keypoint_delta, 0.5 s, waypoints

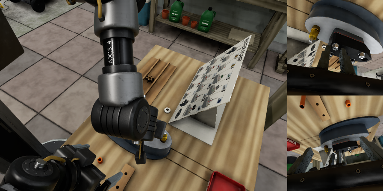R -87 477 160, 35 81 47, -80 0 60, 110. L 42 521 292, 16 88 44, -94 0 33, 22. Base. Camera 1468, 4 77 63, 100 -5 0

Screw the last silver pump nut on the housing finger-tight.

R500500500 L535501499429499476430499528 B500500500
